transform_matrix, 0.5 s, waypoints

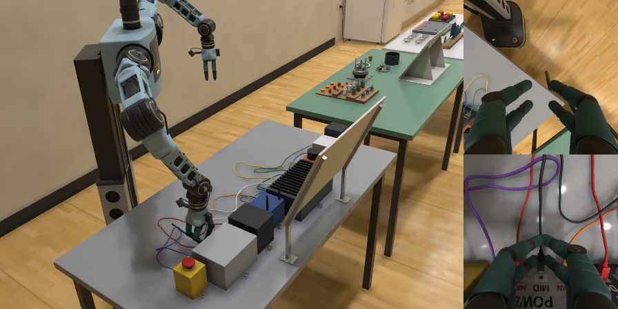R 237 -408 49, -4 3 -100, 63 78 0, 0, tips 18 -2 130, 19 7 131, -19 11 131, -19 -11 131. L 299 418 319, 0 0 -100, -1 100 0, 25, tips 18 20 131, 19 -21 131, -19 -20 131, -19 21 131. Base. Camera 343 -1633 1051, 1 87 -49, 100 -5 -6
right matrix: -0.774 0.632 -0.041 0.237 0.631 0.775 0.033 -0.408 0.052 -0.001 -0.999 0.049; gripper: 0.000; thumb: 0.018 -0.002 0.130; index: 0.019 0.007 0.131; middle: -0.019 0.011 0.131; ring: -0.019 -0.011 0.131
left matrix: -1.000 -0.005 0.002 0.299 -0.005 1.000 0.000 0.418 -0.002 0.000 -1.000 0.319; gripper: 0.025; thumb: 0.018 0.020 0.131; index: 0.019 -0.021 0.131; middle: -0.019 -0.020 0.131; ring: -0.019 0.021 0.131
base: 0.000 0.000 0.000

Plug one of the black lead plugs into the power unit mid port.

right matrix: -0.774 0.632 -0.049 0.251 0.630 0.775 0.042 -0.418 0.064 0.001 -0.998 0.049; thumb: 0.018 0.026 0.109; index: 0.019 -0.037 0.094; middle: -0.019 -0.029 0.098; ring: -0.019 0.030 0.098
left matrix: -1.000 -0.005 0.002 0.300 -0.005 1.000 -0.001 0.418 -0.002 -0.001 -1.000 0.319; index: 0.019 -0.020 0.131
